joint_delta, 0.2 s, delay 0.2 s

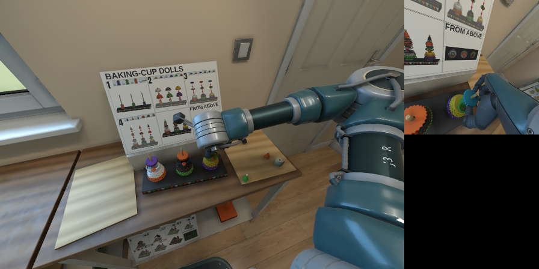R joints 114 47 -110 134 -112 97 -49, 444 -144 890, 7 8 -99, 71 -70 0, 22, tips 17 21 106, 17 72 108, 6 44 68, -10 41 60, -21 40 54. Torso joints 554. Base. Head -14 43. Camera 133 -24 1281, 71 -18 -68, -25 -97 0

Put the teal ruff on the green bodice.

R481499488502475493512496t499502499i500497499m500500500r500500500l500501500 B500500500
